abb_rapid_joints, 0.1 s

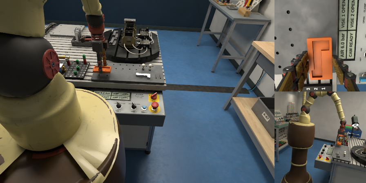R joints 14 24 41 89 0 26 89, 556 -133 975, 0 -1 -100, -97 22 -1, 53. Torso joints 410. Base. Camera -250 -154 1505, 72 -18 -67, -21 -98 4
MoveAbsJ [14.2,23.9,40.6,88.5,-0.4,26.4,89.1], vmax, fine, tool0;
g_MoveTo 53.2;
Set_torso [410.0];
Set_base [0.0,0.0,0.0];

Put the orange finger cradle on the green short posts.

MoveAbsJ [13.0,23.0,39.9,88.9,-0.4,28.0,84.6], vmax, fine, tool0;
g_MoveTo 43.8;
Set_base [-0.1,-0.1,0.0];
